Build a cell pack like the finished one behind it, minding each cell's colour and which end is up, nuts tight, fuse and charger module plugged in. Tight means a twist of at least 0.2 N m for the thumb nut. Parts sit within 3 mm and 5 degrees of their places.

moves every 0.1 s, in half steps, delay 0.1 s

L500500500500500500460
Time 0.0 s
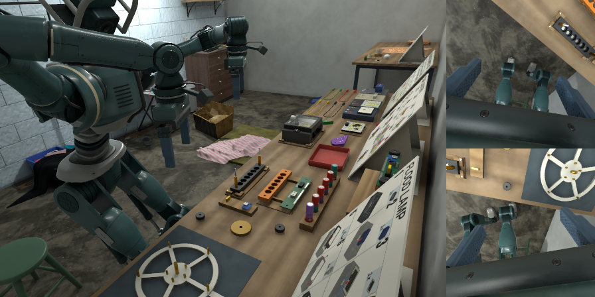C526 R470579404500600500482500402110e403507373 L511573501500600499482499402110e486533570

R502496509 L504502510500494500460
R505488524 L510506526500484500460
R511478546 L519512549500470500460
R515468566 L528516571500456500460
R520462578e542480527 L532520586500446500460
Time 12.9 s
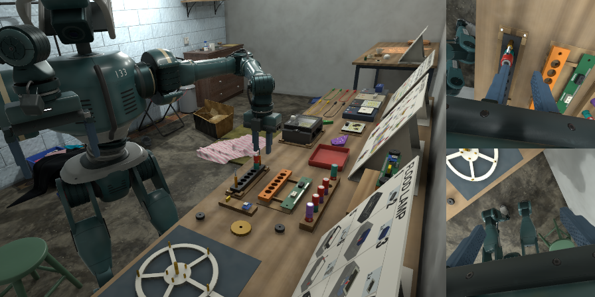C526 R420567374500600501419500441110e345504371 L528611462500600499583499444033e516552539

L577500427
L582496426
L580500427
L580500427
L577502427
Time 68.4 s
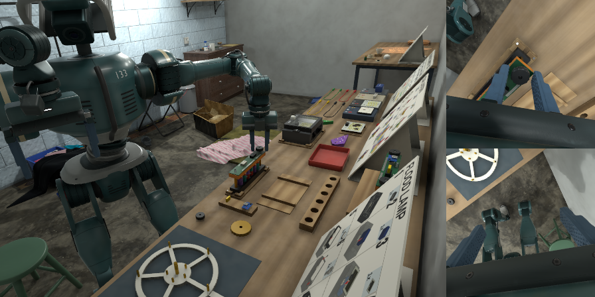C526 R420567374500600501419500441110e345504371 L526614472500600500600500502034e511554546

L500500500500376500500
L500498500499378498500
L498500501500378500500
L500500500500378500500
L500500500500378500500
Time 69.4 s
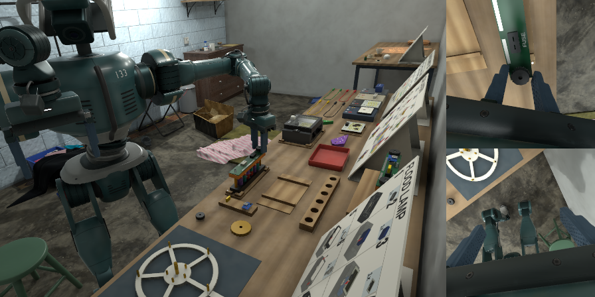C526 R420567374500600501419500441110e345504371 L525614473500600500436500577034e511554546

L500502500501386502466
L502500499500426500500
hold
hold
L498500501500508500500
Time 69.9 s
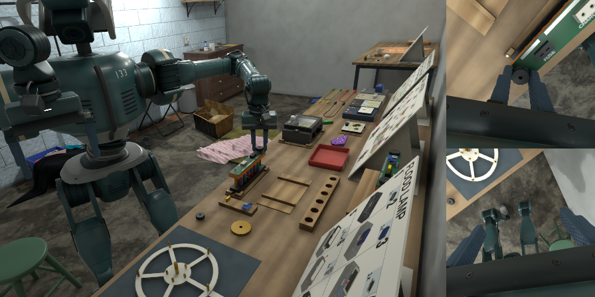C526 R420567374500600501419500441110e345503371 L525614472500600500400500510025e511554546

L498500501500550500500
L500500500500596500500
L500500500500618500500
L500500500500622500500
L500500500500624500500e498506501
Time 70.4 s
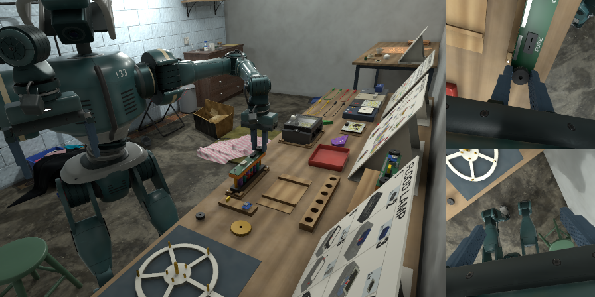C526 R420567374500600501419500441110e345503371 L525614472500600500422500562024e511554546

L500500500500622500500
L500500500500622500500
L500500500500624500500
L500500500500622500500
L500500500500622500500
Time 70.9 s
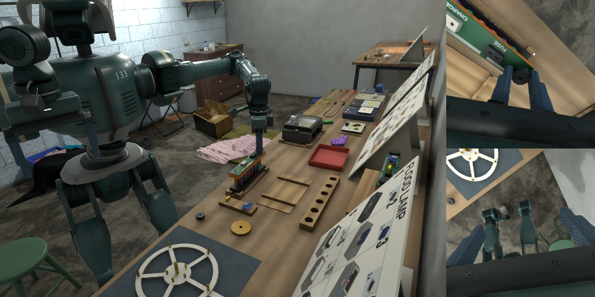C526 R420567374500600501419500441110e345504372 L525614473500600500523500597024e511554546

L500500500500622500500
L500500500500624500500
L500500500500624500500
Re500498500 L499500498500624500500e502506499
L499500498500622500500e502506499
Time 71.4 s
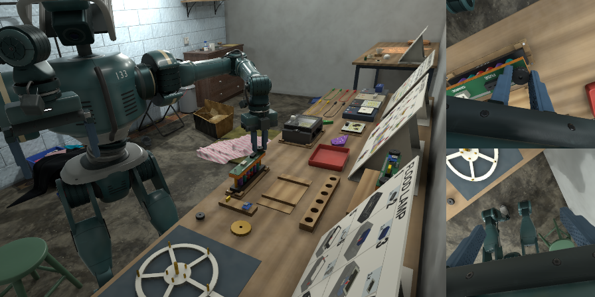C526 R420567374500600501419500441110e345504372 L526614473500600500598500522024e511554546

L502500499500622500500e502502499
L500500500500624500500
L500500500500624500500
L500500500500622500500
L500500500500622500500
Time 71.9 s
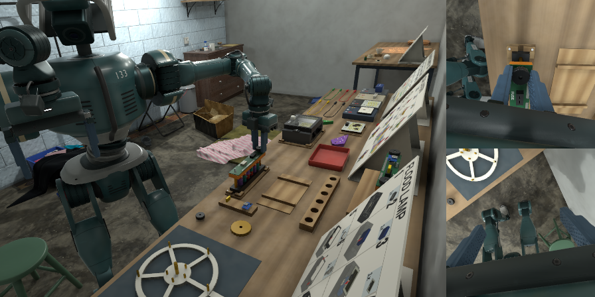C526 R420567374500600501419500441110e345504372 L525614472500600500562500421024e511554546

L500500500500624500500
L500500500500624500500
L500500500500622500500
Re500498500 L500500500500622500500e498506501
L500500500500622500500
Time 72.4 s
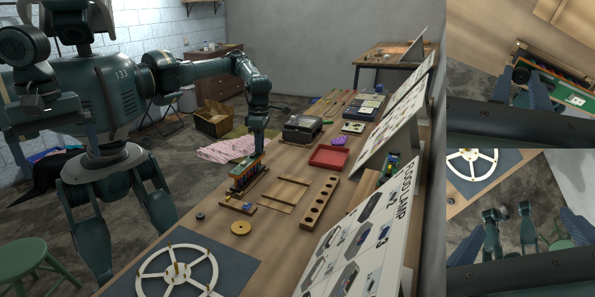C526 R420567374500600501419500441110e345504372 L525614472500600500456500410024e511554546

L500500500500616500500
L498500501500574500500
L498500501500528500500
hold
hold
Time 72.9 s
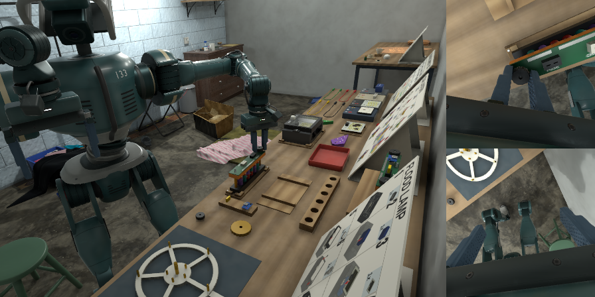C526 R420567374500600501419500441110e345504372 L525614472500600500405500467024e511554546

L500500500500500500514
L500500500500500500510
hold
hold
L500500500500492500500
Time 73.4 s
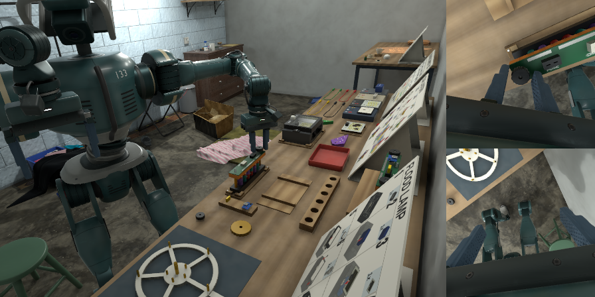C526 R420567374500600501419500441110e345504372 L525614472500600500405500467034e511554546

L500500500500450500500
L500500500500404500500
L500500500500382500500
L500500500500378500500
L500500500500378500500
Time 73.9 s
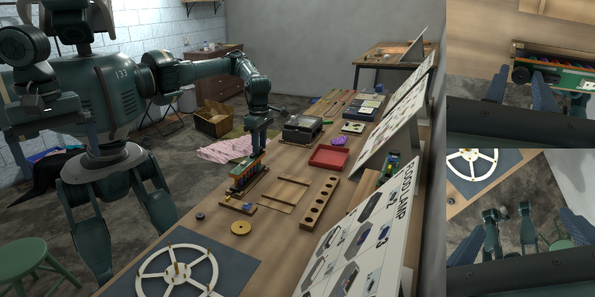C526 R420567374500600501419500441110e345504372 L525614472500600500448500415034e511554546

L500500500500378500500
Re500498500 L500500500500376500500e498506501
L500500500500376500500e498508501
L502498499499378498500
L500500500500378500500
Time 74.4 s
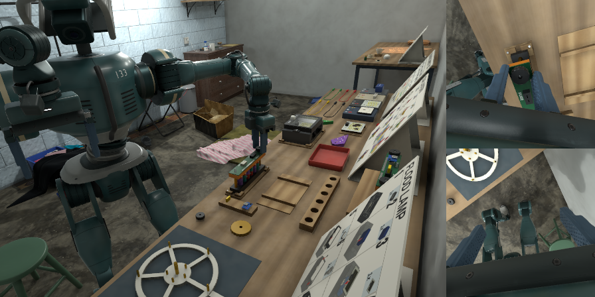C526 R420567374500600501419500441110e345503372 L525614472500600500554500416034e511554546

L500500500500378500500
L500500500500378500500
L500500500499376498500
L498500501500376500500
L500500500500376500500
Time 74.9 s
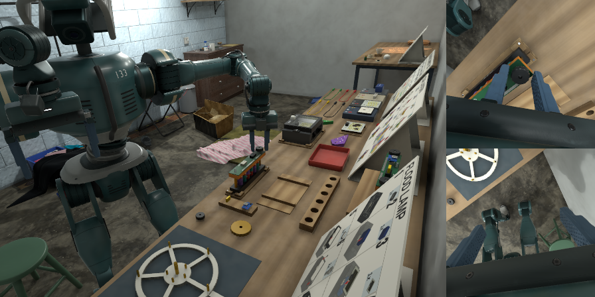C526 R420567374500600501419500441110e345503372 L526614472501600500599499513034e511554546

L500500500500378500500e497504500
L500500500500378500500e498504501
L500500500500378500500e498504501
L500500500500376500500e500500500
L500500500500376500500e500500500
